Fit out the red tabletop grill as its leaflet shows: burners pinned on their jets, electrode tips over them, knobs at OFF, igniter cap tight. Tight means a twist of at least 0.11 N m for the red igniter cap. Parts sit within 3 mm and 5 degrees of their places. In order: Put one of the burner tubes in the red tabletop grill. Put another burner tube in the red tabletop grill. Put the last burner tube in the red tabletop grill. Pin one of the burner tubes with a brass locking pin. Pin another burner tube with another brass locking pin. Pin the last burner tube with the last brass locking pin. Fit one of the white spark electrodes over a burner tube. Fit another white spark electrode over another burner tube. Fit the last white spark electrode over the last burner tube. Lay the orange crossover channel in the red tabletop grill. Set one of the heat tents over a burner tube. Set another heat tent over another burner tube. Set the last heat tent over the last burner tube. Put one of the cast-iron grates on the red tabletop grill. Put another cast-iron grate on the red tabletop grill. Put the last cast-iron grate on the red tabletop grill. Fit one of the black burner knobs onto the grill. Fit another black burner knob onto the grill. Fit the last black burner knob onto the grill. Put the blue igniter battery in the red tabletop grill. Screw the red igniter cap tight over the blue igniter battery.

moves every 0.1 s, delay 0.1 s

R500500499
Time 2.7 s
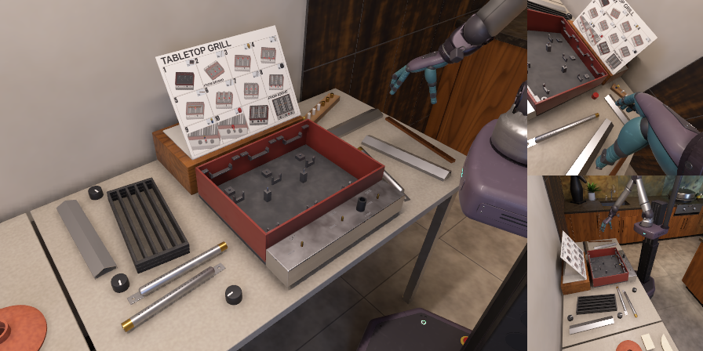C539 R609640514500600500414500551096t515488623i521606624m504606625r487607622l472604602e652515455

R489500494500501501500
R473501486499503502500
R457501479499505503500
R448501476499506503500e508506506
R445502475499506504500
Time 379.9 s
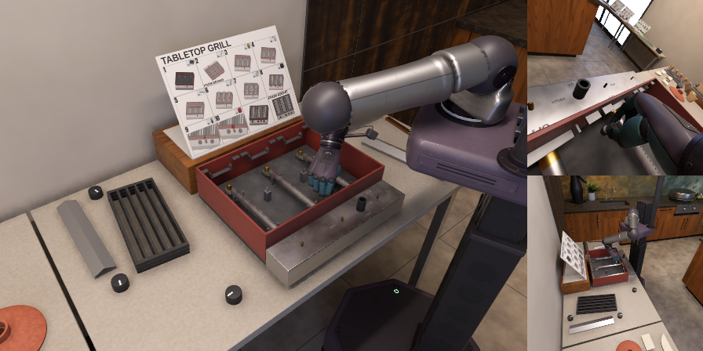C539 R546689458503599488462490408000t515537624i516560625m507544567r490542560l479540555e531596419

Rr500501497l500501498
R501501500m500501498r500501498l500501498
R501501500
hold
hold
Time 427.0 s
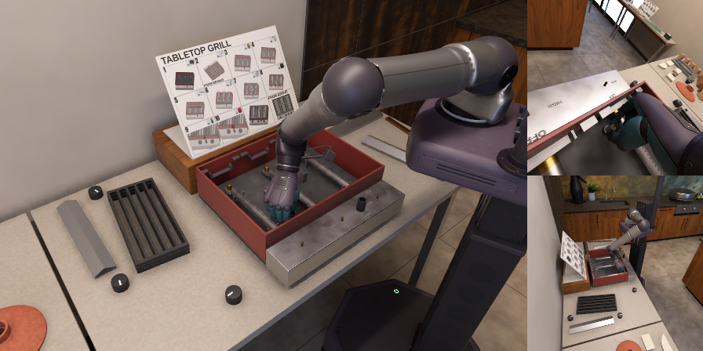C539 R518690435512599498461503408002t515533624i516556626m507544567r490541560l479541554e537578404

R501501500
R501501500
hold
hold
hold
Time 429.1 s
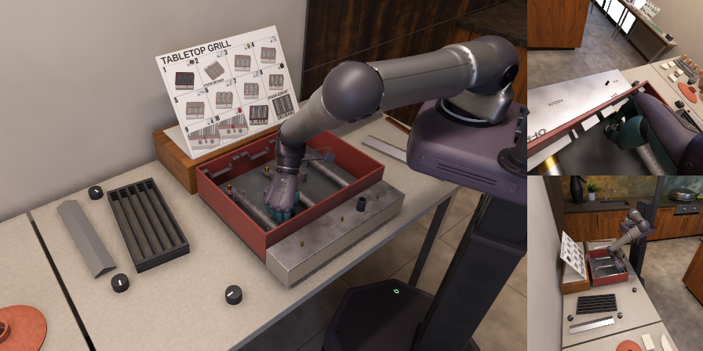C539 R518692435512599498462503408002t516534624i516555625m507545563r490543556l478541551e537579403

R501497501
R501497501
R501496501t500509497i502491497r500500499
Rt500510497i502490497
hold
R501498500t500506498i501493498
Rt500503499i500495498m500499502r500500501l501500502
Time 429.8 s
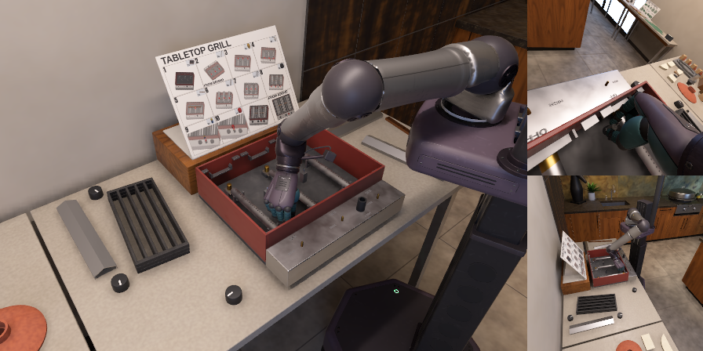C539 R518691435512599498462503408001t515534624i517556626m507545563r490543556l478541550e537578403

Rm500499503r500499503
R501499500m500499504l501499503
Rt501505499r500499503
hold
hold
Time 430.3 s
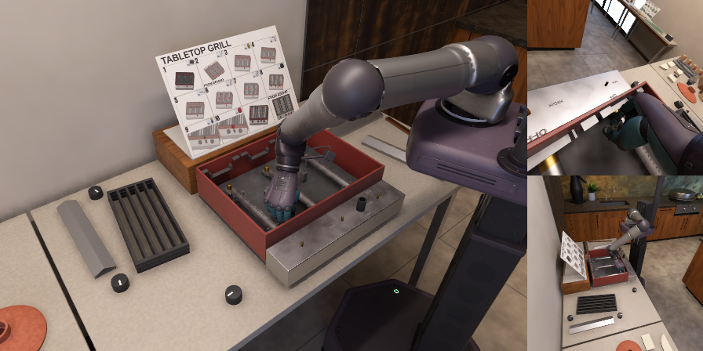C539 R518691435512599498462503408002t515533624i516556625m507544566r490542559l479541553e538578403

R501501500i501496499m500500501l500500501
R501502500
R502503500
hold
R501501501
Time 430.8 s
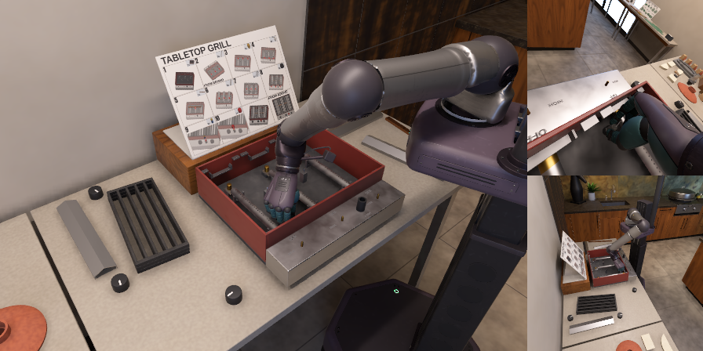C539 R518691435512599498462503408002t515534624i517556626m507544568r490542560l478540554e537578403

hold
hold
hold
Rt500503499i500497499
Rt500501500i500499500
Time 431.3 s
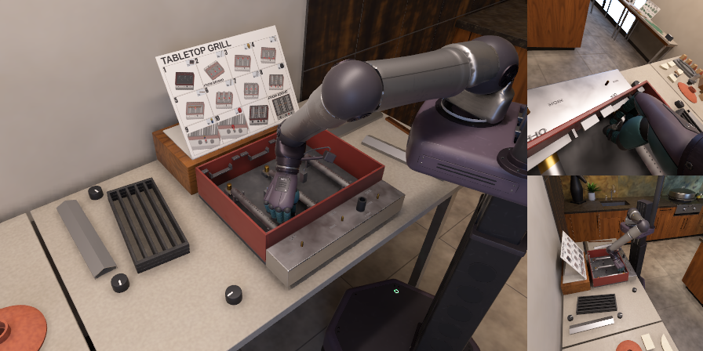C539 R518691435512599498462503408002t515534624i517556626m507544568r490542560l478540554e537579404

Rt500499500i500501500
R501500500t500497500i500503500
Rt500495500i500505500
R501500500t500494500i499508499m500500502r500500502l500500502
Rt500497500m500499504r500500503l500498503
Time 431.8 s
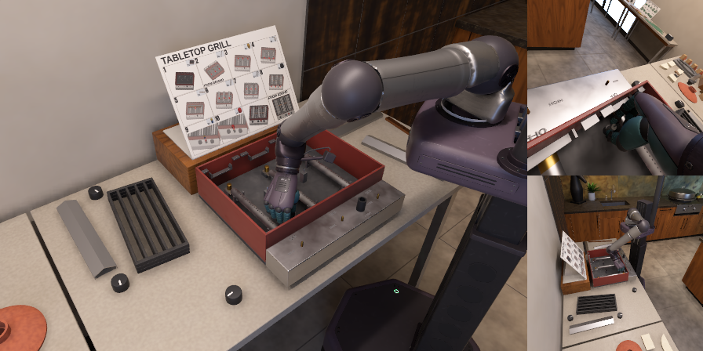C539 R518692435512599498462503408006t515531624i516559626m507544568r490542560l478540554e537579404

Rt500501500i499504500
Rt500502500m500499503r500500502l501499503
Ri499502501m499500502r500500502
Rm499500502
Ri499501500r500500502
Rr500499501l500500501
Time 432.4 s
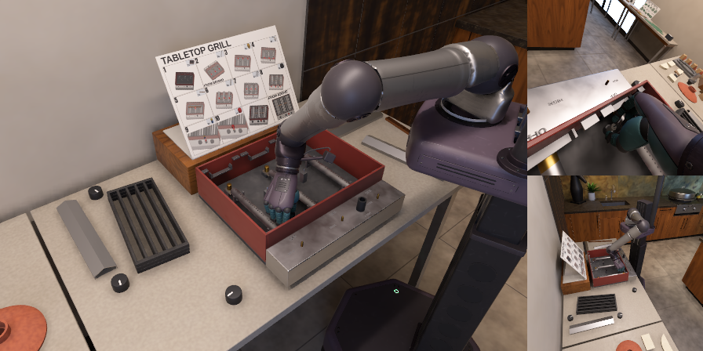C539 R518692435512599498462503408010t515529624i515565626m506543573r490541564l479539559e537579404

Rm500501501r500499501
Rr500499501
R501498500t500499500i500502500
R502496500
R502495500i499503500
R502495501
R502495501
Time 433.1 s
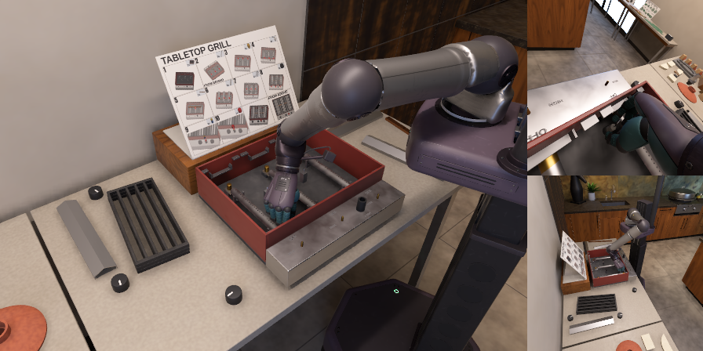C539 R518691435512599498462503408012t515528624i515566625m506544574r490540566l479539560e537578404

hold
hold
Ri500501500
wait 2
R501499501t500502500i500498500
R500499501t500506499i501494499m500500497r500500498l500500498
Rr500500497l500500497
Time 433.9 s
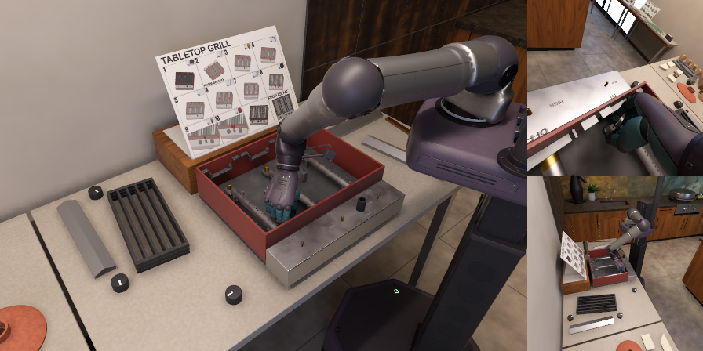C539 R518690435512599498462503408009t515530624i515565625m506544574r490540566l479539559e537577404

Rt500505499i501495499m500500497
Rt500497501i500502501m500500502r500500502l500500501
R501499501i499502501m500500502r500500502
Ri499503501r500500502
Ri499501500m500500501r500500501
hold
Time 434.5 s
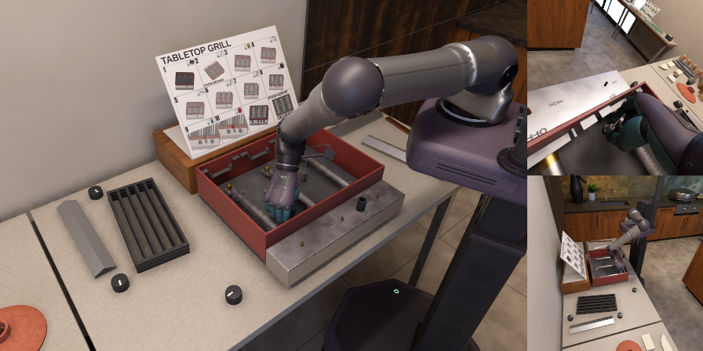C539 R518690436512599498462503408009t515530625i515564625m506544574r490540566l479539559e537577404

hold
Rt500506500i501495500
hold
Rt500506500i501494500
Ri501494500
Rt500500499i500493500
Ri500493499
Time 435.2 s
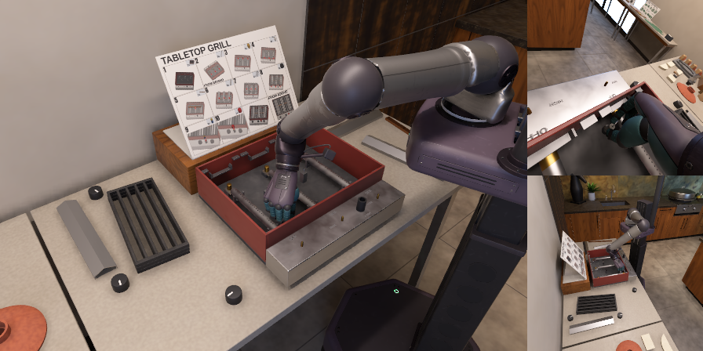C539 R518690436512599498462503408003t515534625i516560626m506544574r490540566l479539559e537577404

Rt500505499i500494498
Rt500508498i501494497m500500498r500500498l500501499
Rm500500497r500500497l500501498
Rl501500497
Ri501493498m500500497r500500497l500500498
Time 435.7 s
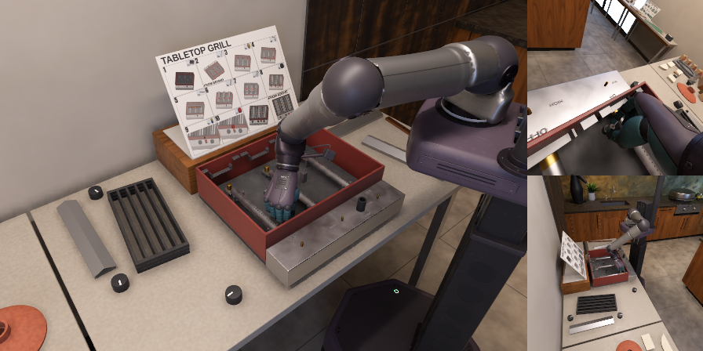C539 R518690436512599498462503408001t515535625i516558626m506544572r490540565l479540558e537577404

Rm500500497l500500498
hold
Rr500501498
hold
R501500501500503501500
R501500501500505500500e500501500
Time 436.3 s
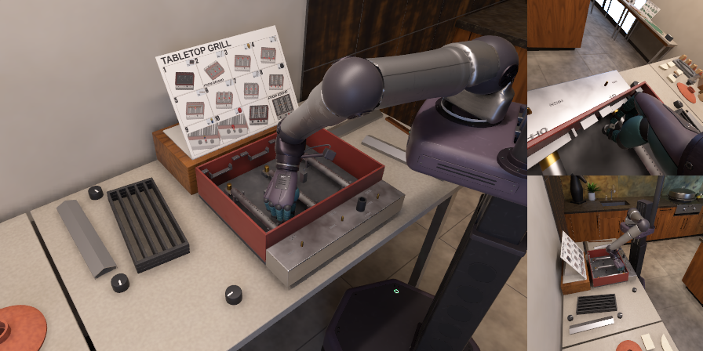C539 R518690436512599498462503408001t515535624i516559626m506544569r490541561l479540555e537577404

R501500501500507500500e501501498
R501500500500506500500
hold
hold
R501501500500501500500
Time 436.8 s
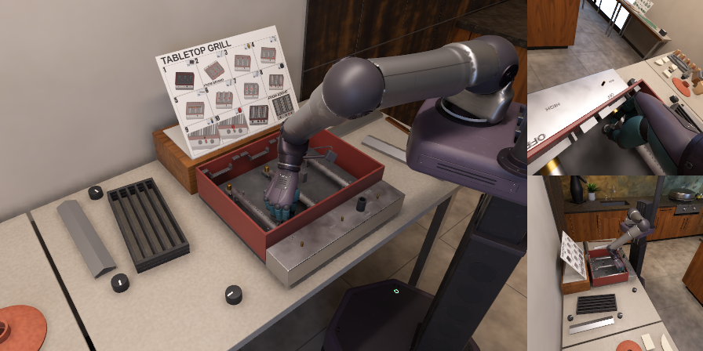C539 R517690436511599498455503411001t515535624i516558626m506544569r490541560l479540555e538577403

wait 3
Rt500503499i500497499
Rt499500500i500501500
Rt500498500i500502500
Rt500496500i500505500
Rt500493500i499508500m500500501r500500501l500500501
Ri499508500m500500502r500500502l500500502
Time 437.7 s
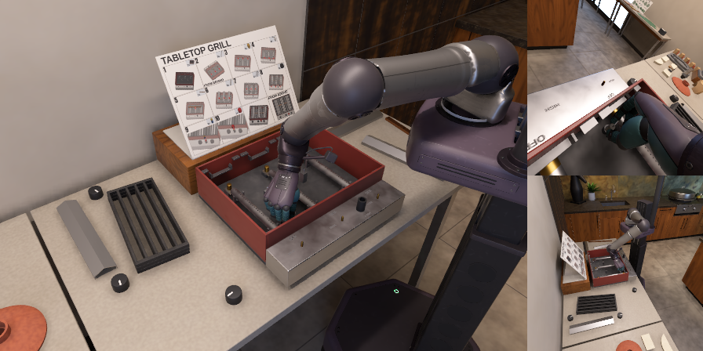C539 R517691436511599498455503411006t515532624i516561626m506544569r490541560l479540555e538578403

Rt500497500i499504500r500499504l500499502
Rm500500502l501499502
Ri500499500m500500502r500500502l500500502
Rm500500502r500500502
Rm500500502
Rm500500502l500500501
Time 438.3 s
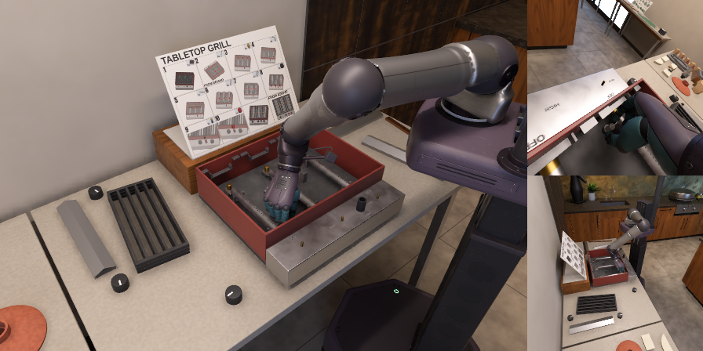C539 R517690436511599498455503411012t515528624i515566626m506544573r490540566l478539559e538578403

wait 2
Rt500505500i500494500
hold
Rt500505500i500493500
Rt500505500i501493500
Rt500505500i501493500
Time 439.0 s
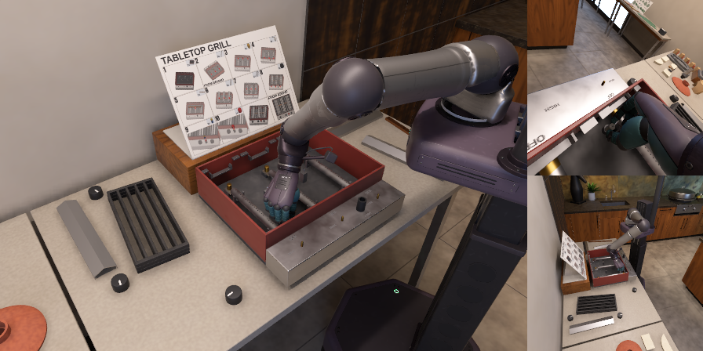C539 R517690436511599498455503411004t515533625i515560626m506544574r490540566l478539559e538578403

Rt500501500i501492499
Rt501503499i501494498
R501499501t501506498i501491497m500500498r500500498l501500498
Rt501507498i501492497m500500497r500500497
Rt501508498i501492498l501500497
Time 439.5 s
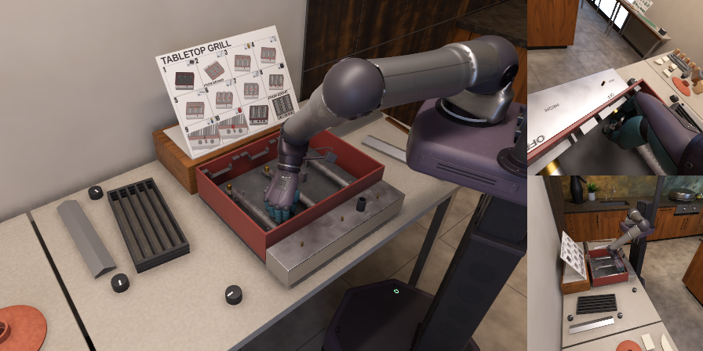C539 R517690436511599498455503411002t515534625i516557626m506544572r490540564l479539558e538578403

Rt500506498i501493498m500500497r500500497
Rm500500497l500501498
Rr499501498
R501498500l500501499
hold
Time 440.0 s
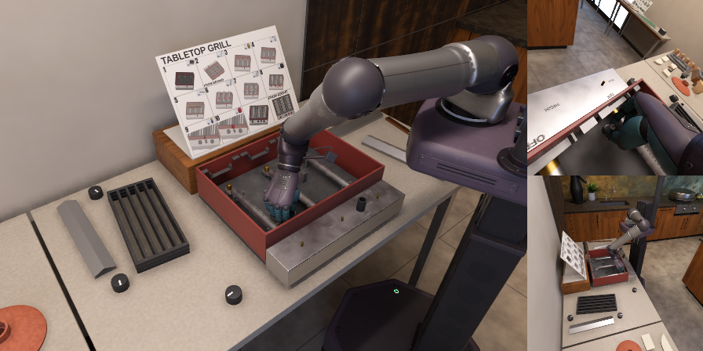C539 R517690436511599498455503411002t515534624i516557626m507544569r490540561l479540555e538577403

R501497501500502500500
R502498501500504500500
R502499501500506500500
R502499501500507500500
R502499501500507500500
